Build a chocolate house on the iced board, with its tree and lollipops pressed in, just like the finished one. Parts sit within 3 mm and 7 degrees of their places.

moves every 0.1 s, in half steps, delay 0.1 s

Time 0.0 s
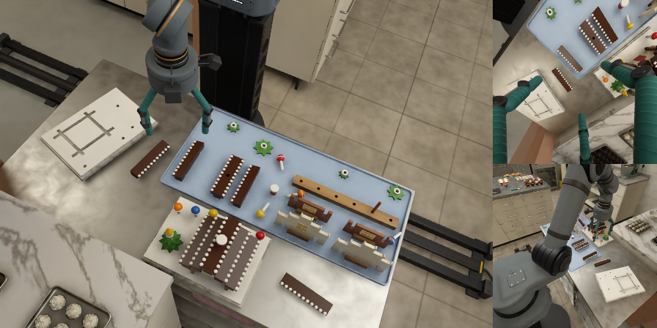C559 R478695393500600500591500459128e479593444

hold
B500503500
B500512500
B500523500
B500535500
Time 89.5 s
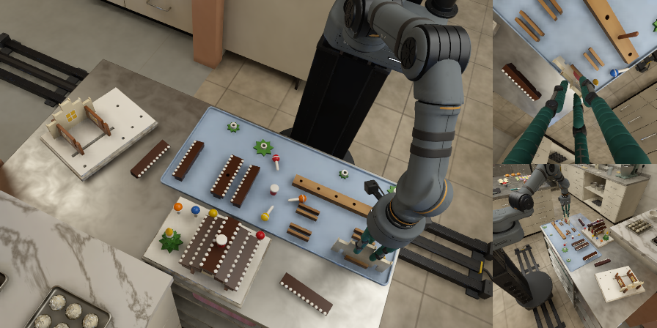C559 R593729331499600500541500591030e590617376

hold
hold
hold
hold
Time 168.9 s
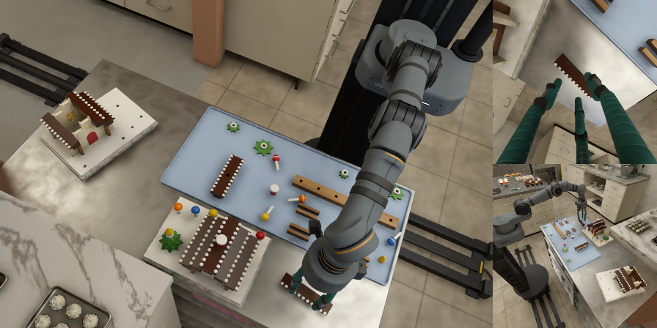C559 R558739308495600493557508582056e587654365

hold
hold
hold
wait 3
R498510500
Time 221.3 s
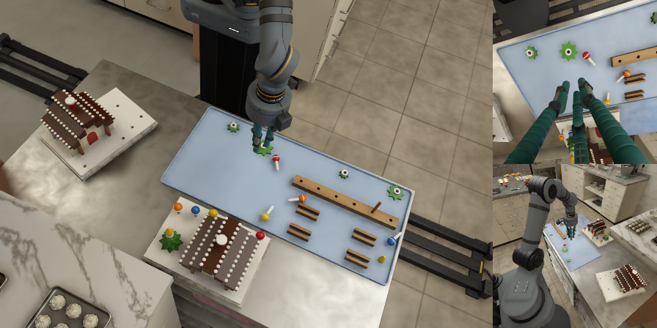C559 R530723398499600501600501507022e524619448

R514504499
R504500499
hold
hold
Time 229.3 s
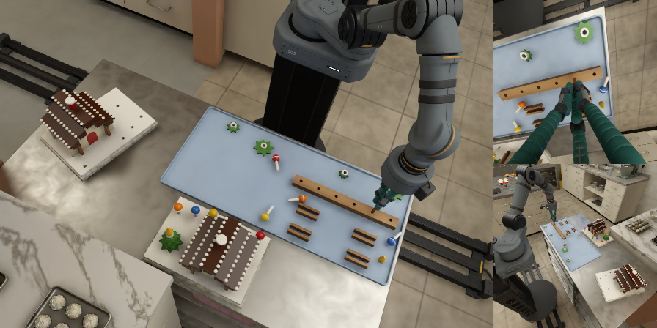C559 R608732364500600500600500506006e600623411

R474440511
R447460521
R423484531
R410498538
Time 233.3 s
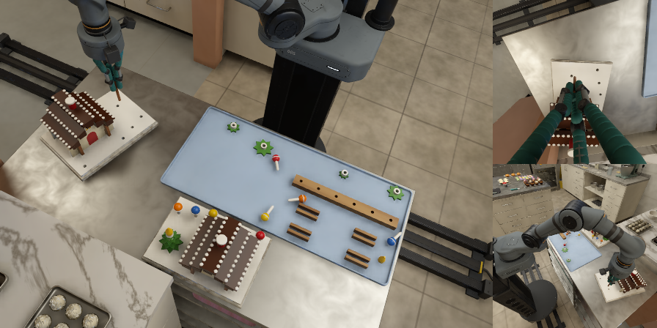C559 R427725442501600500600499506006e480633454

R498514502
hold
hold
hold
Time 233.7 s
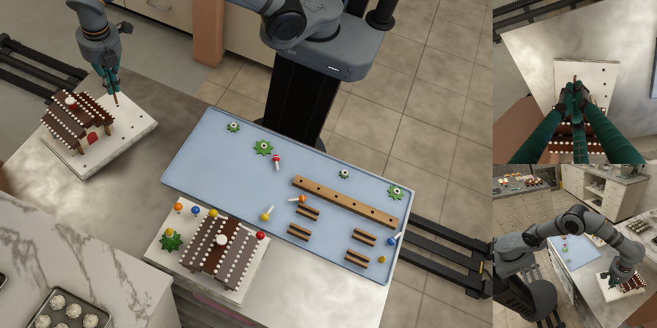C559 R426728442500600500600500506006e480634454

hold
hold
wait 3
R500504498
R501506496
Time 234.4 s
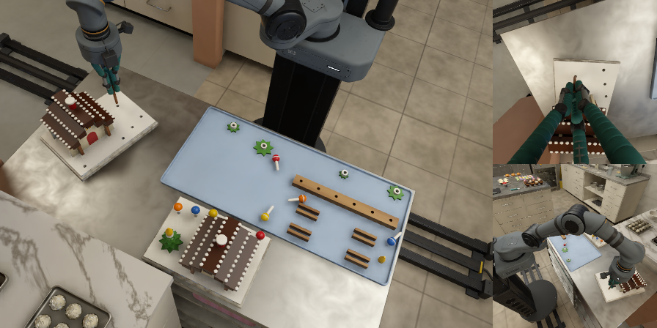C559 R426728442500600500600500506006e480634454

R501508496502500502500
R503508496
hold
hold
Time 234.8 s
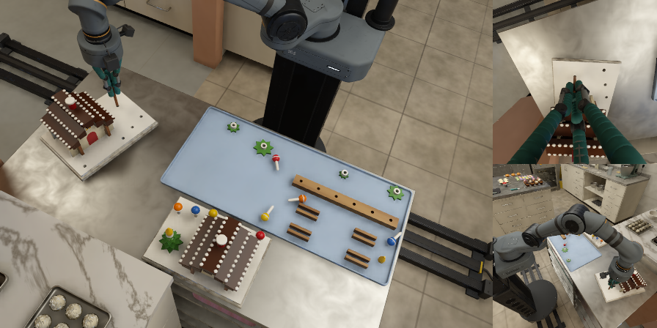C559 R426729442499600501600501506006e481634453

hold
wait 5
R498502500
R498504500
R498506500
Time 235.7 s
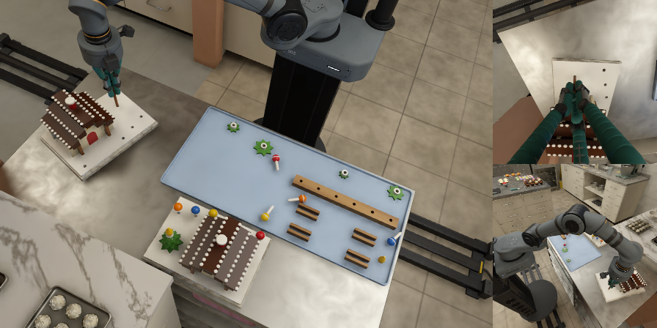C559 R426729442499600501600501506006e481634453

R500506500
R500506500
R500508500
R500510500
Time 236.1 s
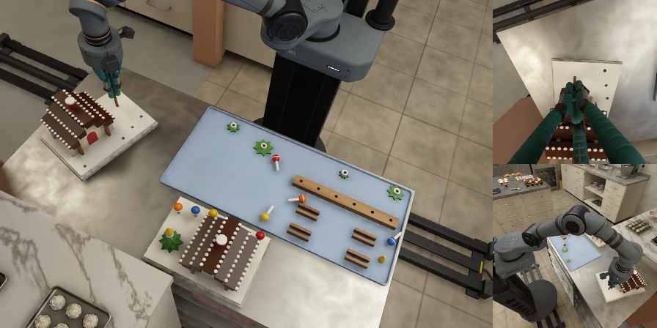C559 R426731442499600501600501506006e480635453

R500508500
hold
hold
hold
hold
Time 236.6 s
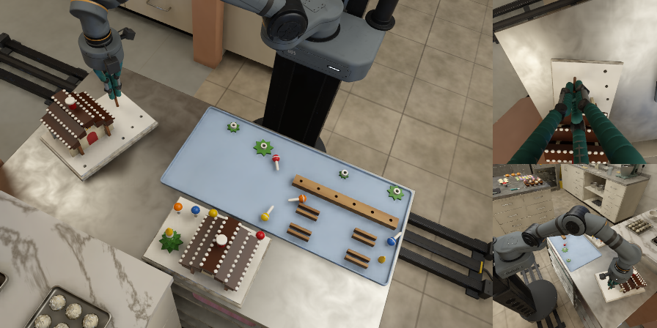C559 R426732442499600501600501506006e480636452

hold
hold
hold
R498506500
R498508500
R498510500
R498512500
R498514500
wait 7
R498510500
R498508500
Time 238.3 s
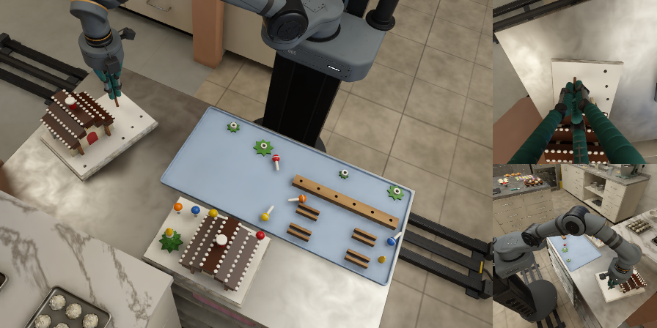C559 R426732442499600501600501506006e480636453

R498504498
R498500498
R498498498
R498496498
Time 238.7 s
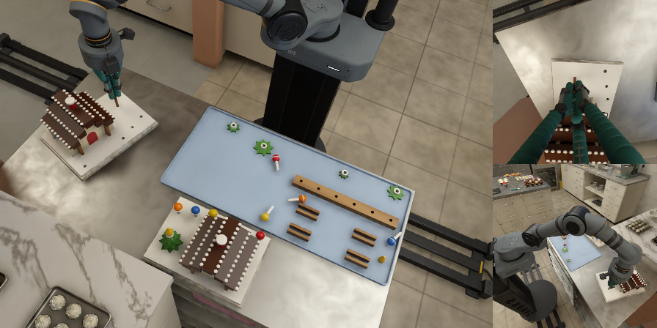C559 R426732442499600501600501506006e480636452

hold
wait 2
R500500500
hold
hold
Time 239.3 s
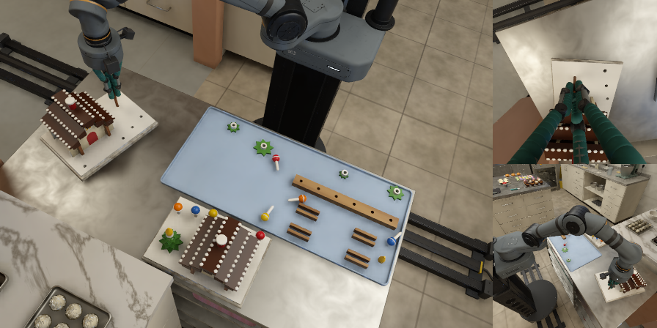C559 R426731442499600501600501506006e480635452

hold
R500496500
R500494500
R500492502
R502492502
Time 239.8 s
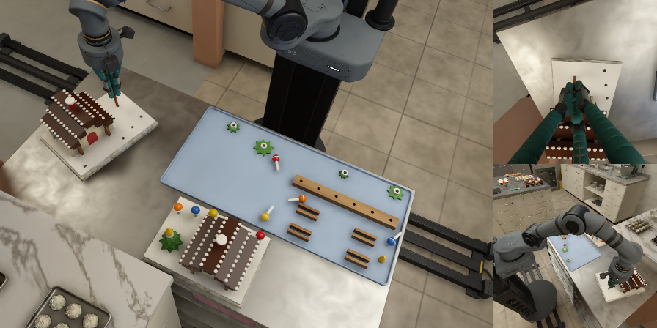C559 R426730442499600501600501507006e480635453

R502494500
hold
hold
R500500500
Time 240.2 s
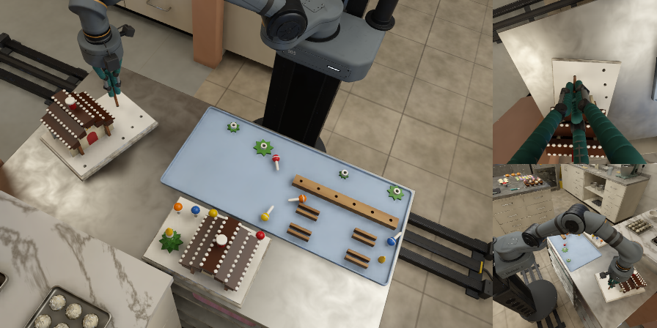C559 R426729442499600501600501506006e481634453

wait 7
R498500500
R498502500
R498506500
R500510500
R500510500
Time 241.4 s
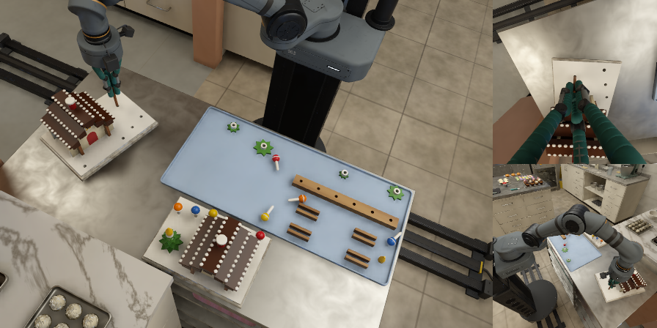C559 R426730442499600501600501506006e480635453

R502510500
R500510500
R500510500
R500512500
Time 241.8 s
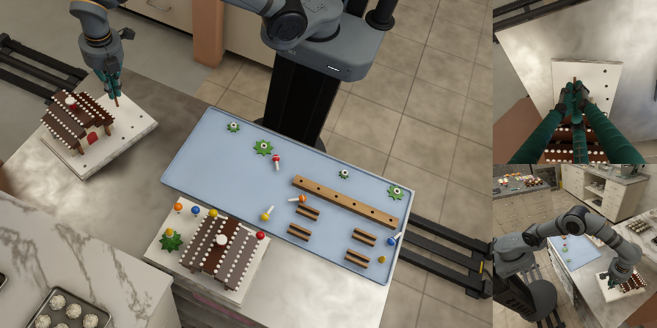C559 R426732442499600501600501506006e480635453

R500516500
hold
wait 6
R500512500
R500508500
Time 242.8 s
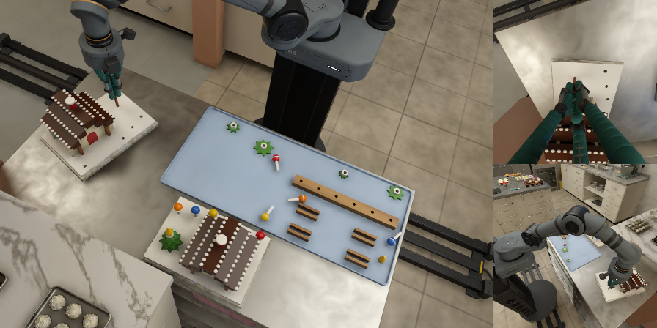C559 R426732442498600501600502506006e480635453

R500504500
R500500500
R500498500
hold
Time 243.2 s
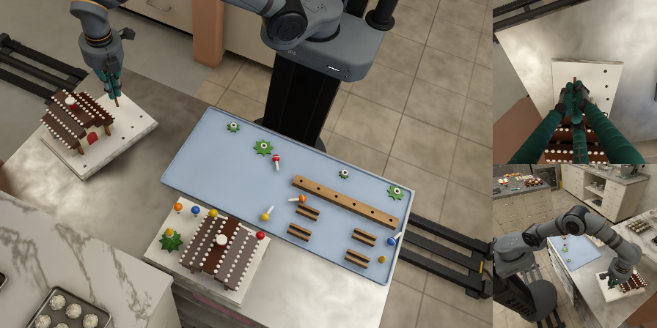C559 R426732442499600501600501506006e480635453

hold
hold
hold
R500496500
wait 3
R500500500
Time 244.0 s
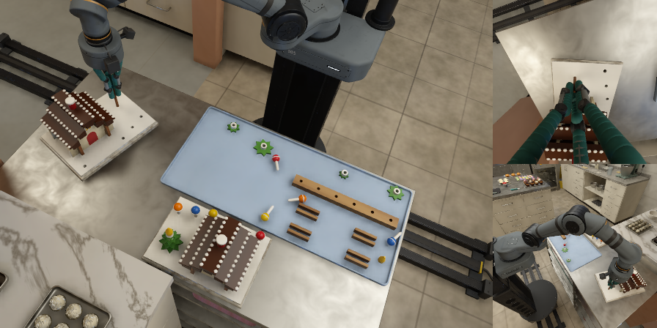C559 R426731442499600501600501506006e480635453

hold
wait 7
R498496500
R498492500
R500490500
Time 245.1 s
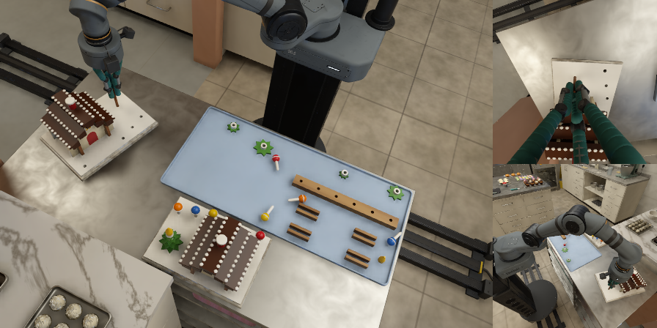C559 R426730442499600501600501506006e480635453

R502492500
hold
hold
R498502500
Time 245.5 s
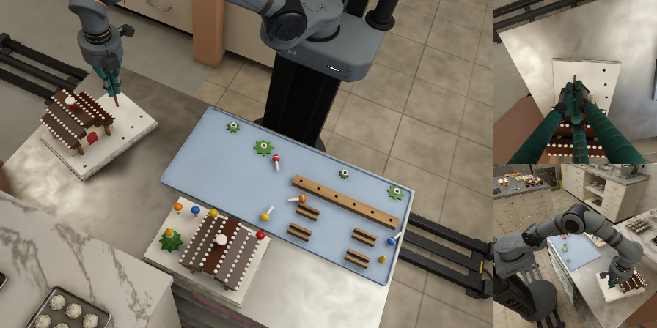C559 R426729442499600501600501506006e481634453

R498504500
hold
hold
hold
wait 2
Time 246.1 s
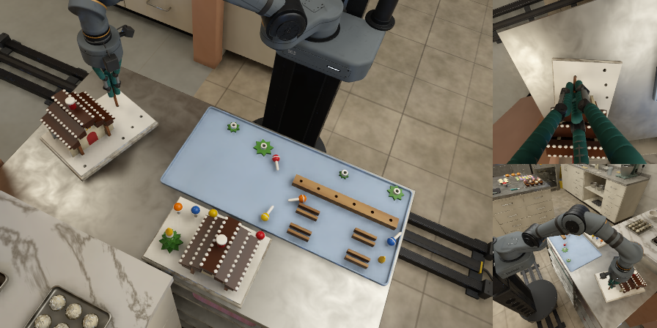C559 R426730442499600501600501506006e480634453

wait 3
R502502500
R502504500
R502508500
R502512500
R500512500
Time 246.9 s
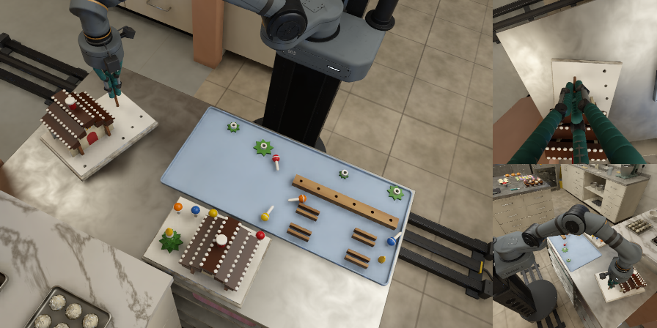C559 R426731442499600501600501506006e480635453

R500510498
R500512498
R500514498
hold
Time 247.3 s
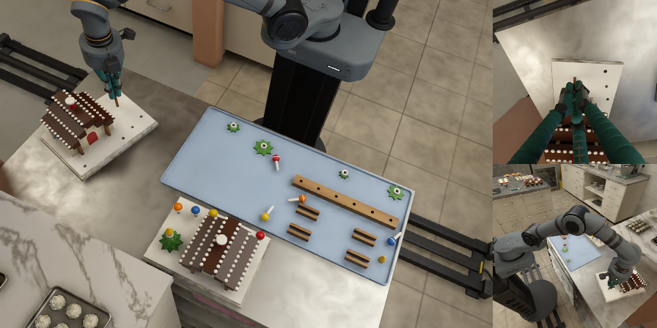C559 R426732442498600501600502506006e480635453

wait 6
R500510498
R500506498
R500502498
R500498498
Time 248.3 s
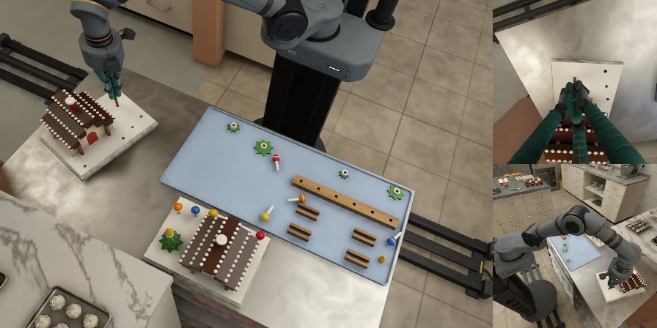C559 R426732442499600501600501506006e480635453

hold
R500496498
hold
hold
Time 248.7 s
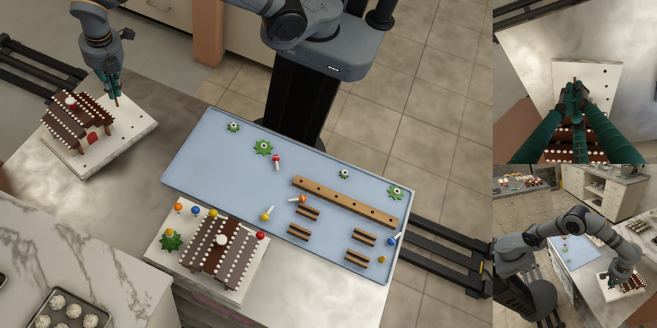C559 R426731442499600501600501506006e480635452

hold
hold
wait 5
R500496500
R500492500
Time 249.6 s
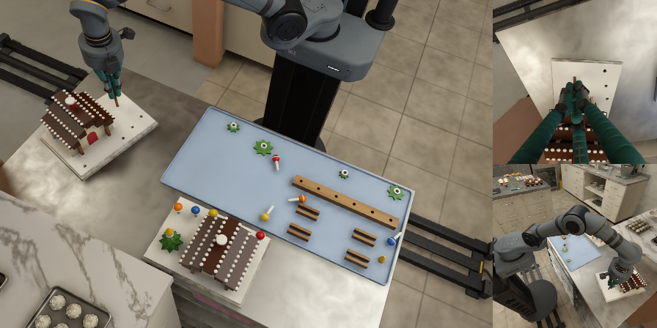C559 R426731442499600501600501506006e480635452

R500490500
R500490500
R500494502
hold
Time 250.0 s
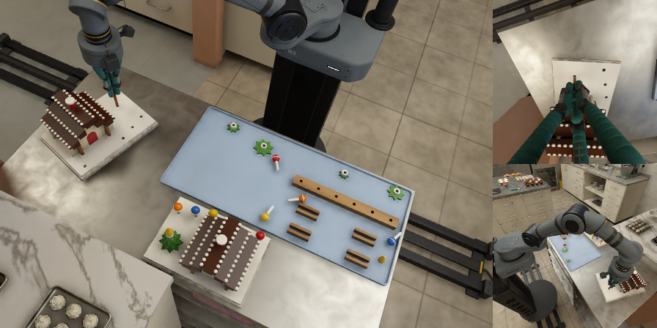C559 R426729442499600501600501506006e481634453

R500502500
R500504500
hold
hold
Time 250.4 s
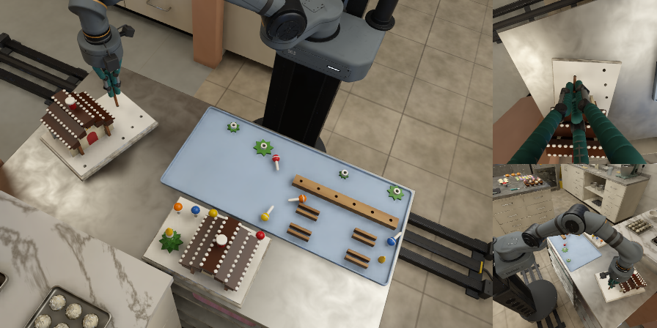C559 R426729442499600501600501506006e481634453

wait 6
R500504498
R500508498
R500510498
R500512500
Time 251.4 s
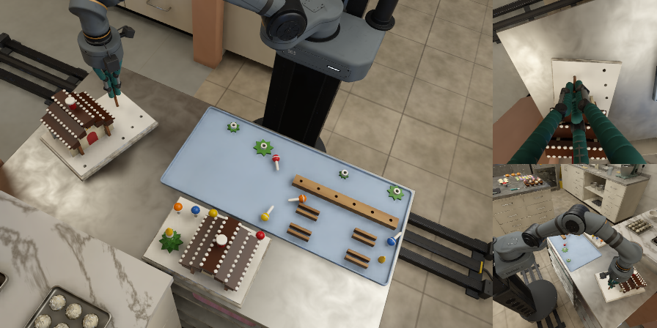C559 R426730442499600501600501506006e480635453

R500512500
R500514500
R500518498
R500522498
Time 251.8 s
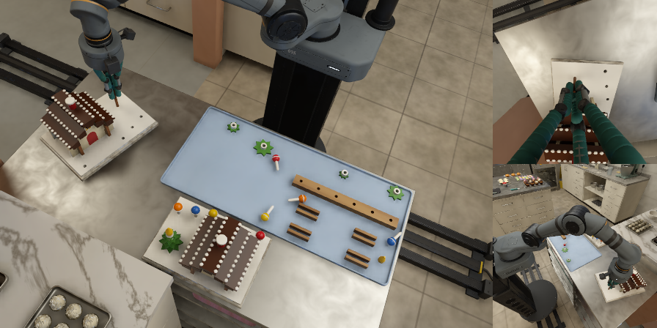C559 R426732442498600501600501506006e480635453

R500526498
R500530498
hold
hold
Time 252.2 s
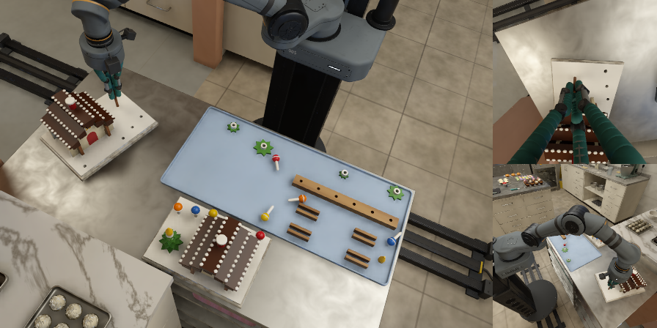C559 R426732442498600501600502506006e480635452

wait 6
R500524498
R500518498
R500514498
R502508498
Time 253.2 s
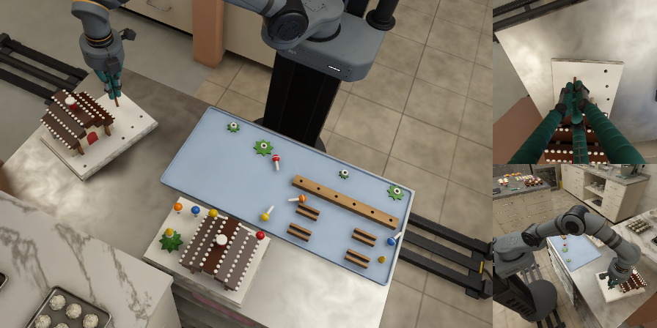C559 R426732442498600501600502506006e480635452

R502506498
R502504498
R502502498
hold
hold
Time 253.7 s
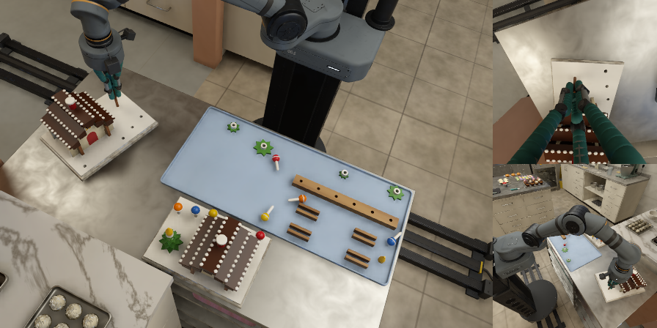C559 R426732442498600501600502506006e480635453

hold
hold
hold
hold
hold
R500502498
hold
hold
hold
hold
hold
hold
hold
R500500498
hold
hold
hold
hold
hold
hold
hold
R500498498
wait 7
R500496498
hold
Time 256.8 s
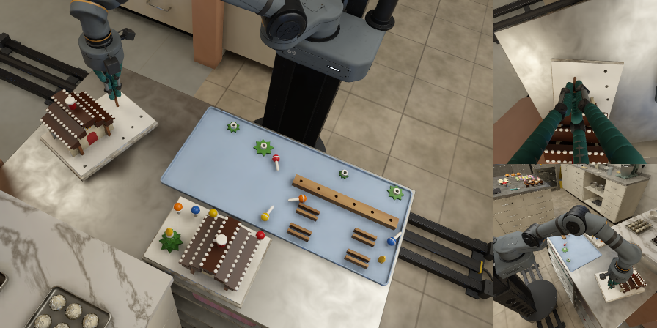C559 R426732442499600501600501506006e480635452

hold
hold
hold
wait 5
R500494500
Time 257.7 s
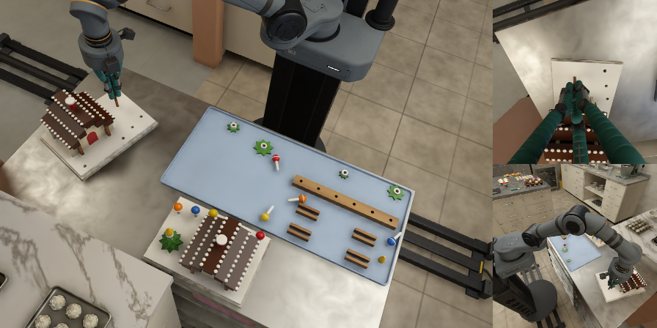C559 R426732442499600501600501506006e480635452

R500490500
R500490502
R500492502
R500494500
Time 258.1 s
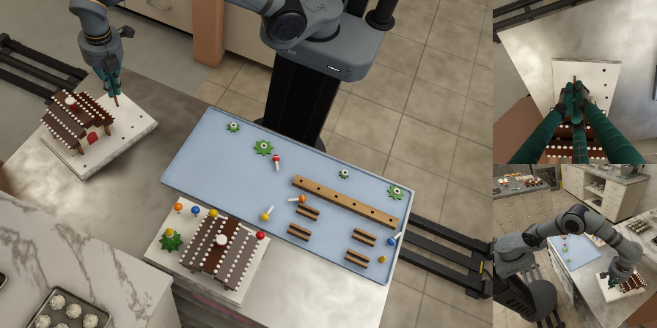C559 R426730442499600501600501506006e480634453

hold
R500502500
R500504500
hold
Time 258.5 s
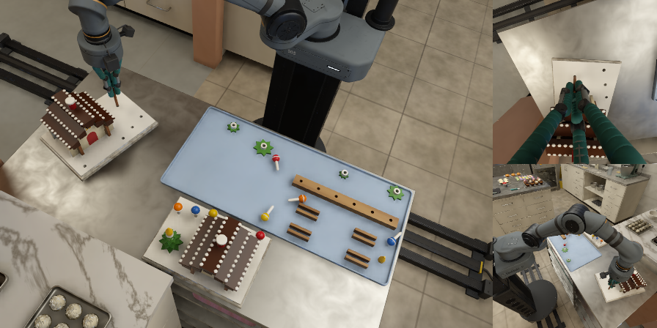C559 R426730442499600501600501506006e480634453

R500502500
hold
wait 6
R500504500
R502508500
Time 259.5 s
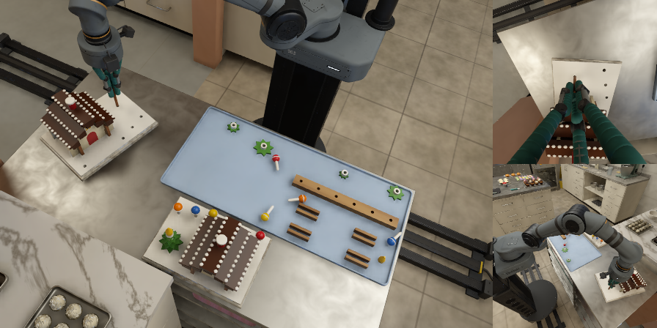C559 R426730442499600501600501506006e480634453

R502510500
R500512500
R500512500
R500508500
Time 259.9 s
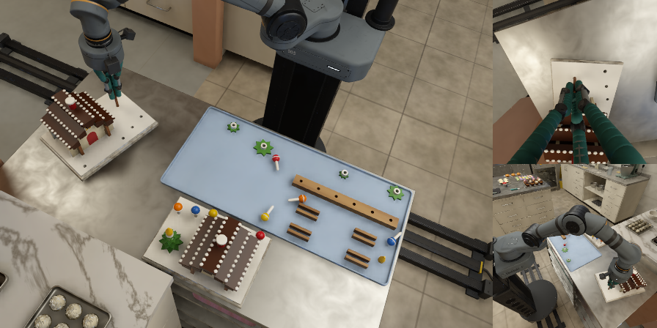C559 R426732442499600501600501506006e480635453

R502510500
R502512500
hold
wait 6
R500510500
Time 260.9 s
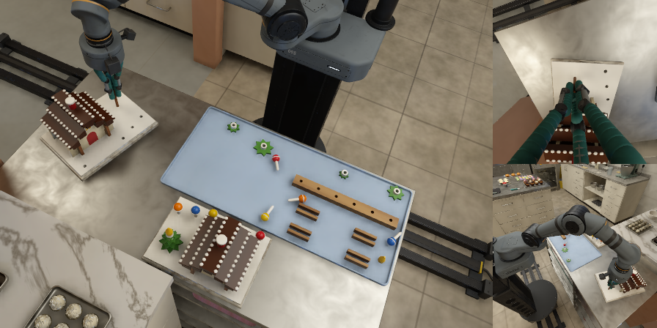C559 R426732442498600501600502506006e480635453

R500508500
R500506500
R500504500
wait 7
R500504500500500500522
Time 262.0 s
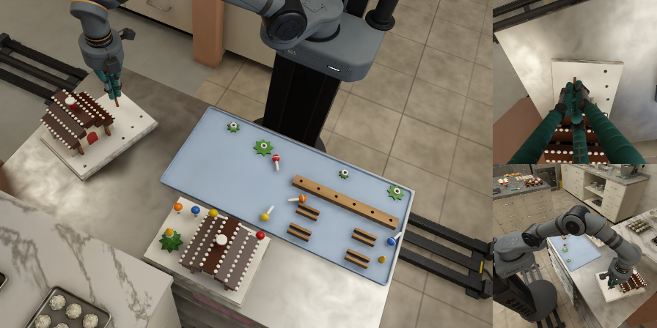C559 R426732442499600501600501506006e480635453

hold
hold
hold
hold
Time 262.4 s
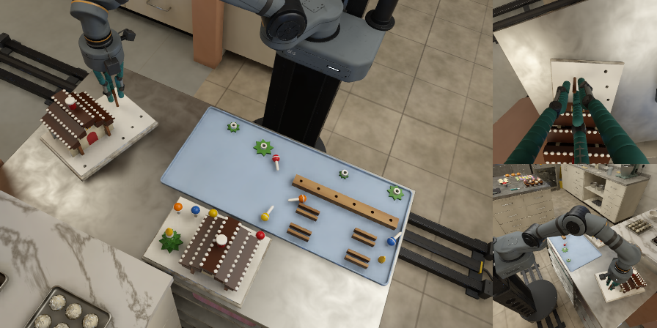C559 R426733442499600501600501506025e480635453

hold
R500500502
hold
hold
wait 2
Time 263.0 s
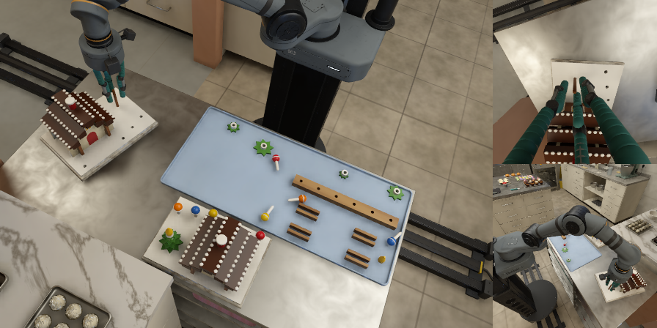C559 R426732442499600501600501506029e480635453

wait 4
R500490500500500500504
R502474500
R502450500
R506436499
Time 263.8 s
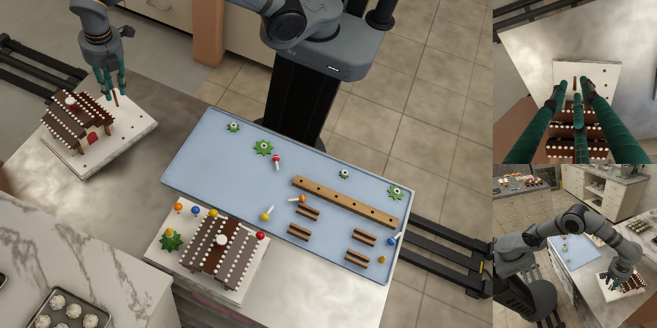C559 R426727442498600501600501506032e481632453

R526444491500498500500
R554466483500494498500
R577490477500492498500
R589504478500492498503
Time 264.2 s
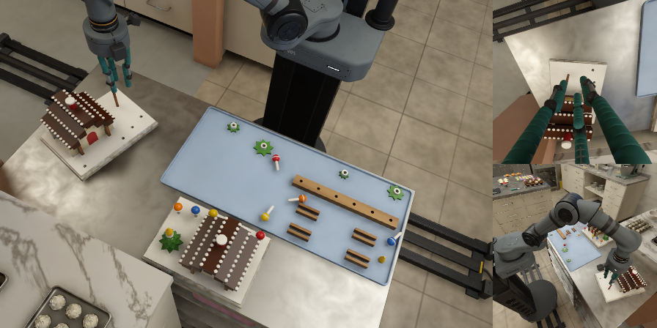C559 R434719440498600500600501509033e487626453

R595510479500490498500e573466477
R597508479500490498497
R598506477500490498500
R596506477502492498500
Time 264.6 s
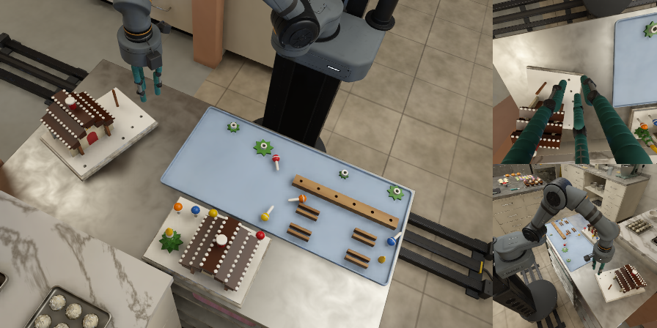C559 R457720434498600500599502517031e507616448

R592508476502492498500
R592508474500490498500
R592508476500490498500
R594508476500490498500
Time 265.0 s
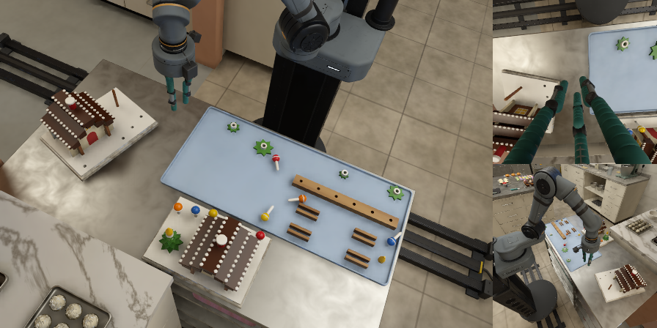C559 R475722430498600500597502523030e518612445

R596506477500490498500
R596504475502490498500
R596506475502492498500
R596508475500492498500
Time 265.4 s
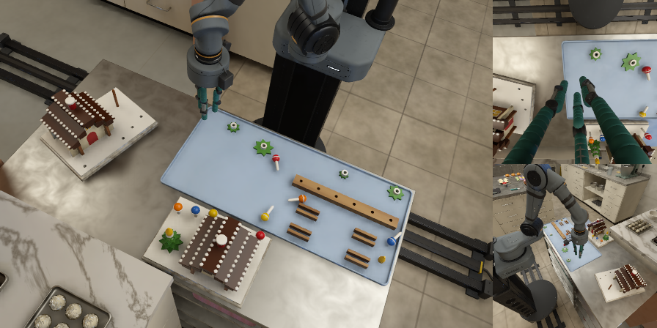C559 R495723424498600500595502530030e532608443

R596508475500490498500
R596508475500490498500
R598510475500490498500e565498491
R596510477500490498500e567502490
